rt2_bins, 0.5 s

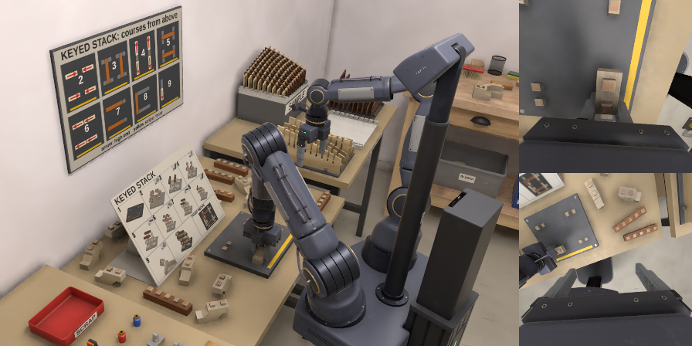R 407 -181 297, 0 0 -100, 0 -100 0, 110. L 393 61 31, 0 -1 -100, -96 -28 0, 29. Base. Camera -399 1062 1105, 54 -66 -52, -75 -66 6

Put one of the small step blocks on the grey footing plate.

0 128 128 128 128 128 128 0 127 127 128 128 128 128 162 128 128 128
